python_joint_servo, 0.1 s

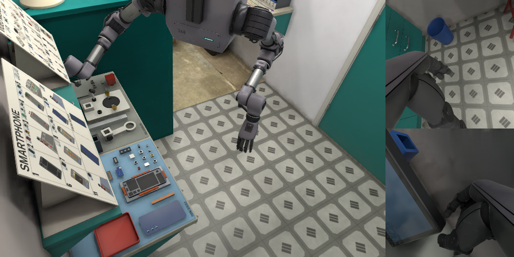R joints -24 51 91 -2 -35 50, 390 -632 916, 6 -34 -94, 94 -30 17, 17, tips 15 24 124, 22 68 125, 5 44 74, -11 40 66, -27 38 59. L joints -57 7 126 0 -51 0, 82 305 826, -33 10 -94, -94 8 34, 96, tips 15 12 123, 26 -105 124, 5 -106 125, -16 -106 122, -40 -102 103. Torso joints 569. Base. Camera 1025 418 1857, -63 -27 -73, -44 90 5
right.servo_j([-0.420, 0.888, 1.582, -0.038, -0.609, 0.871])
right.gripper.move(0.017)
right.move_thumb(0.015, 0.024, 0.124)
right.move_index(0.022, 0.068, 0.125)
right.move_middle(0.005, 0.044, 0.074)
right.move_ring(-0.011, 0.040, 0.066)
right.move_little(-0.027, 0.038, 0.059)
left.servo_j([-1.003, 0.122, 2.200, -0.005, -0.896, 0.000])
left.gripper.move(0.096)
left.move_thumb(0.015, 0.012, 0.123)
left.move_index(0.026, -0.105, 0.124)
left.move_middle(0.005, -0.106, 0.125)
left.move_ring(-0.016, -0.106, 0.122)
left.move_little(-0.040, -0.102, 0.103)
torso.move(0.569)
base.move(0.000, 0.000, 0.000)

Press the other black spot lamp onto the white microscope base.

right.servo_j([-0.381, 0.884, 1.549, 0.122, -0.611, 0.868])
right.move_index(0.022, 0.069, 0.126)
right.move_middle(0.005, 0.044, 0.075)
right.move_ring(-0.011, 0.040, 0.065)
left.servo_j([-1.002, 0.121, 2.200, -0.005, -0.896, -0.001])
